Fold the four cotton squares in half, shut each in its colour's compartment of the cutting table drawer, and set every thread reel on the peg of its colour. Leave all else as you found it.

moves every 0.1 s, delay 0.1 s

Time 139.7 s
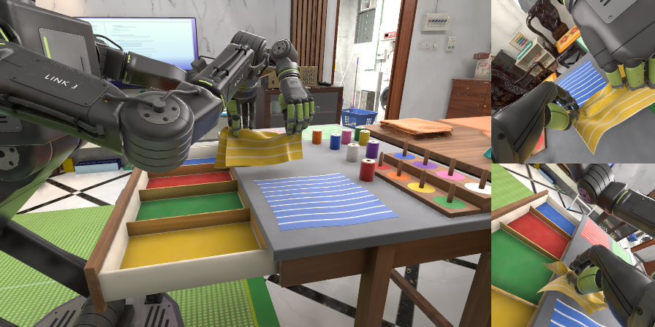C520 R492545428500600501483499599000t516543622i521557625m504556625r487552622l473553609e467526343 L529546435500600499482501598000t517456622i521441625m504442624r488446621l473445609e461520486

hold
hold
hold
hold
hold
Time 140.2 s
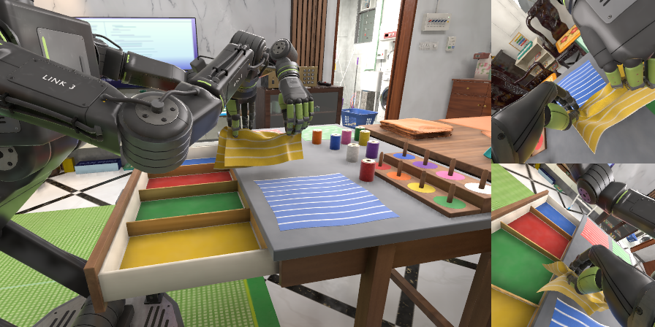C520 R492545428500600501483499599000t516543622i521557625m504556625r487552622l473553609e467526343 L529546435500600499482501598000t517456622i521441625m504442624r488446621l473445609e461520486

hold
hold
hold
hold
R495501499 L495501499
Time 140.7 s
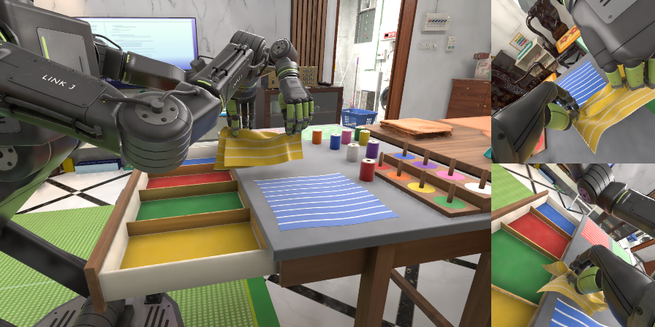C520 R492545428500600501483499599000t516543622i521557625m504556625r487552622l473553609e467526343 L529546435500600499482501598000t517456622i521441625m504442624r488446621l473445609e461520486

R490501498 L490501499
R486501497 L486500498
R482501496 L483500497
R478501495 L478501496
R475500495 L473502495
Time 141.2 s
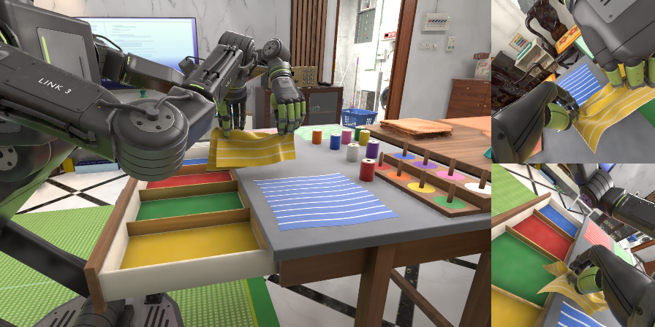C520 R484546426500600501483499599000t516543622i521557625m504556625r487552622l473553609e465529339 L521546434501600499482501598000t517456622i521441625m504442624r488446621l473445609e458524491

R474500495 L472501494
R474500494 L472500494
R474501494 L474500494
R474502495499499500500 L475500494
R473502495 L474500494
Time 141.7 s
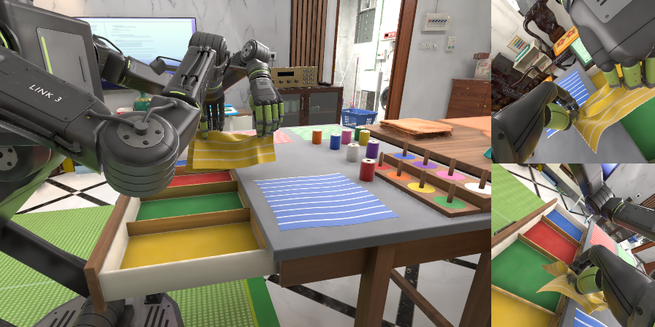C520 R470545424500600501482499598000t516543622i521557625m504556625r487552622l473553609e463532335 L506546431501600499482501598000t517456622i521441625m504442624r488446621l473445609e452529498

R472501494 L474501495501500501500
R472502494 L473501495
R472503495 L473501494
R472503494 L474502494
R473503494 L474504494
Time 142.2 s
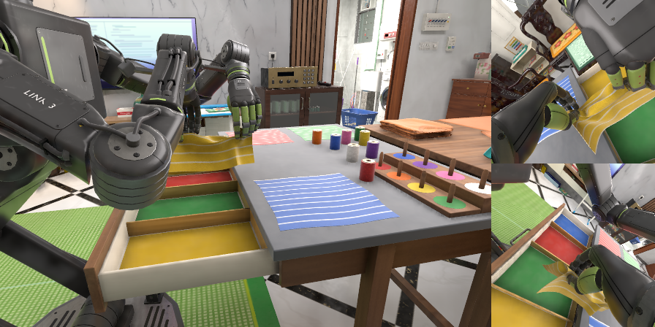C520 R454546421500600500482500598000t516543622i521557625m504556625r487552622l473553609e461535332 L491546428500600500482500598000t517456622i521441625m504442624r488446621l473445609e446532502

R474506494 L476507494
R475511494 L477512495
R481517495 L481517495
R485522496 L486522495
R488524497 L488524495
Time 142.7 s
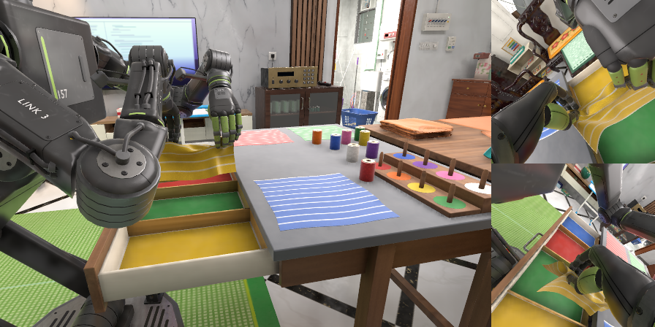C520 R443553418500600500482500598000t516543622i521557625m504556625r487552622l473553609e456540329 L480554425500600500482500598000t517456622i521441625m504442624r488446621l473445609e441537505

R490525496 L489523496
R491523496 L490521497
R492519497 L492518497
R493515497 L495514498
R496510498 L496510499
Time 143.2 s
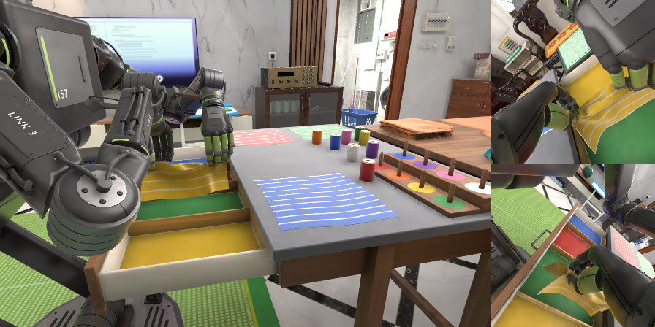C520 R438564417500600500482500598000t516543622i521557625m504556625r487552622l473553609e450546325 L476564424500600500482500598000t517456622i521441625m504442624r488446621l473445609e435542506

R497505499 L498506499
hold
hold
hold
hold
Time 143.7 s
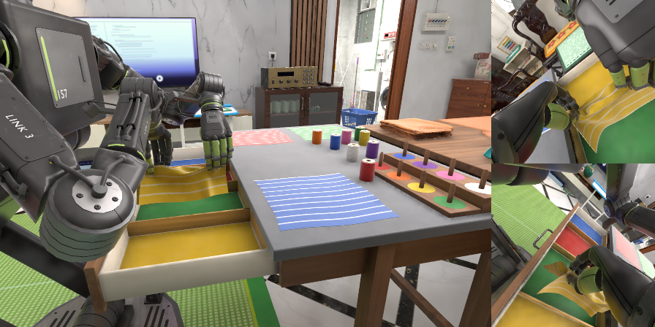C520 R438565417500600500482500598000t516543622i521557625m504556625r487552622l473553609e449547324 L476565424500600500482500598000t517456622i521441625m504442624r488446621l473445609e435543506

hold
hold
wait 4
R500504498 L500504498
R501507496 L501507496
R502510494 L502510494
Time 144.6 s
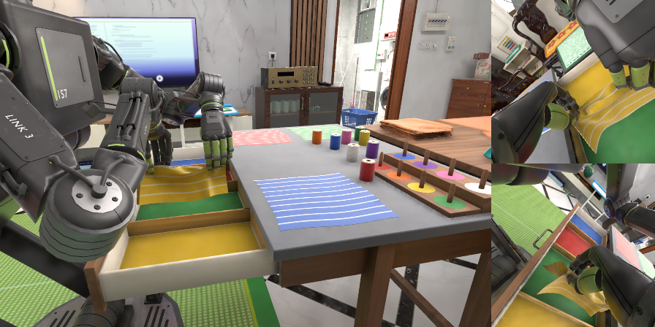C520 R438566416500600500482500598000t516543622i521557625m504556625r487552622l473553609e448547323 L476566423500600500482500598000t517456622i521441625m504442624r488446621l473445609e435543506

R502511492 L502512493
R502513492 L502513493
R502514493 L502513493
R501514494 L502513492
R501514493 L502513492
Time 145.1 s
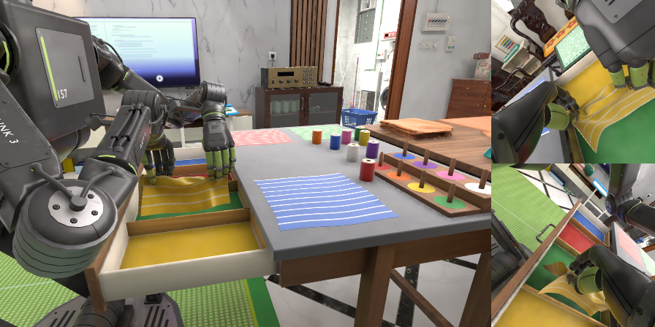C520 R440573413500600500482500598000t516543622i521557625m504556625r487552622l473553609e444548317 L477573420500600500482500598000t517456622i521441625m504442624r488446621l473445609e435546502

R502513493500500499500 L501513492
R503513492 L500513492
R502513491 L501511492500500499500
R502513489 L503511492
R502511489 L503511490
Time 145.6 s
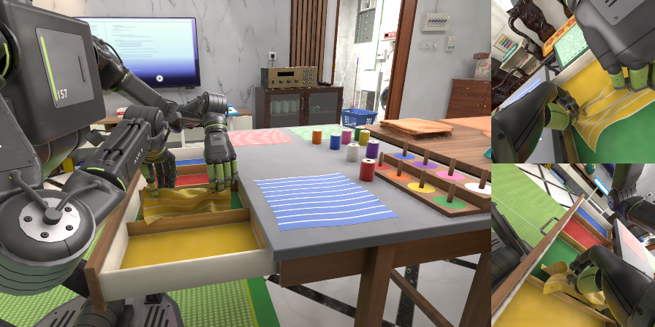C520 R441579408501600500482500598000t516543622i521557625m504556625r487552622l473553609e440548311 L478579415500600500482500598000t517456622i521441625m504442624r488446621l473445609e435549498

R502509488 L502511488
R502509488 L502510487
R502511487 L501510486
R501509487 L500508486
R501508487 L501508488
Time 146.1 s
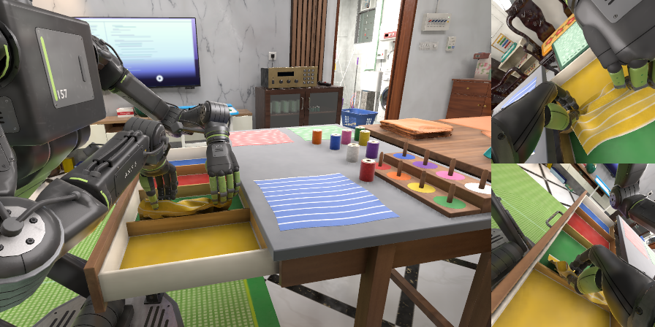C520 R443584401501600500482500598000t516543622i521557625m504556625r487552622l473553609e435546304 L480584408500600500482500598000t517456622i521441625m504442624r488446621l473445609e437552492

R501509487 L501509489
R502509487 L501509488
R503510488 L502510488
R502512488 L502510489
R501513488 L502511489
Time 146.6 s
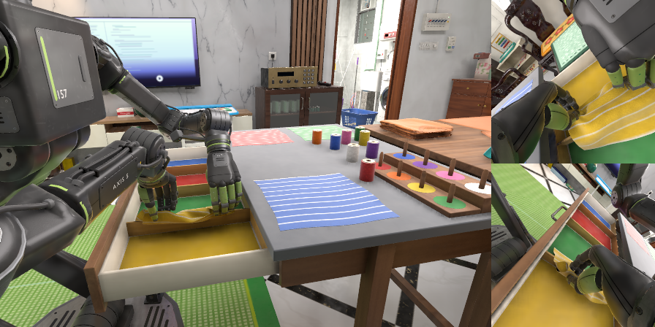C520 R444588394501600500482500598000t516543622i521557625m504556625r487552622l473553609e431543298 L481588401500600500482500598000t517456622i521441625m504442624r488446621l473445609e438553486

R500513488 L502512488
R501512489 L502512489
R502512490 L501512490
R503512489 L502511490
R503511489 L503510488
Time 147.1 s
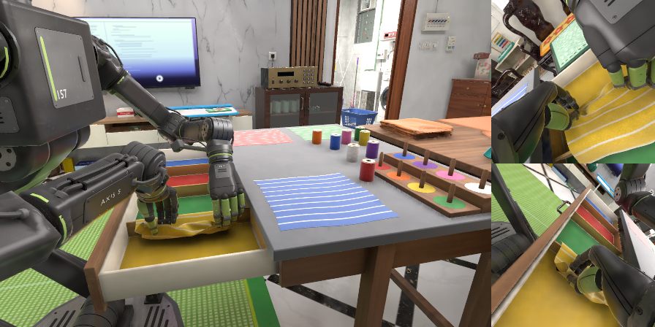C520 R445593388501600500482500598000t516543622i521557625m504556625r487552622l473553609e427541294 L482593395500600500482500598000t517456622i521441625m504442624r488446621l473445609e439555480

R503509487 L502509486
R502507486 L501507485
R502506486 L502506486
R502506486 L502505486
R502505486 L502505486
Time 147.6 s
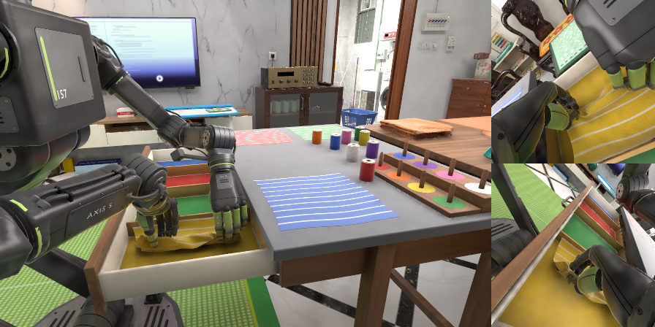C520 R447596380501600500482500598000t516543622i521557625m504556625r487552622l473553609e423537289 L484596387500600500482500598000t517456622i521441625m504442624r488446621l473445609e441556473

R501504487 L502504486
R501502486 L502502486
R501502486 L502503487
R501502490 L501503489
R501502493 L500502492
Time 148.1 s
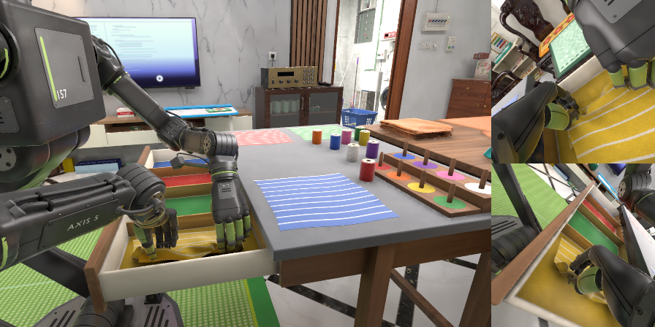C520 R448597372501600500482500598000t516543622i521557625m504556625r487552622l473553609e420533285 L485597379500600500482500598000t517456622i521441625m504442624r488446621l473445609e443555466

L500501497
hold
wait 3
L500501501
R500501501 L500501502
hold
